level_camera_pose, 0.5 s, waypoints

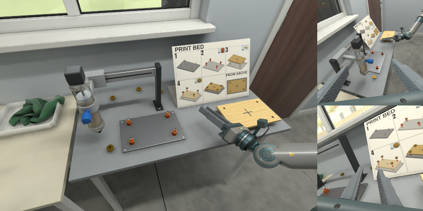R 196 470 458, -56 4 82, 72 51 47, 35. L -385 183 182, 71 44 55, 62 0 -79, 110. Base. Head -14 44. Camera 574, 0 70 72, 100 0 0
R549618365444504582572551547035 L404546296571544555562500421110 B500500500 E500500

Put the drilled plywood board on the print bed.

R586618352462496592539590520027
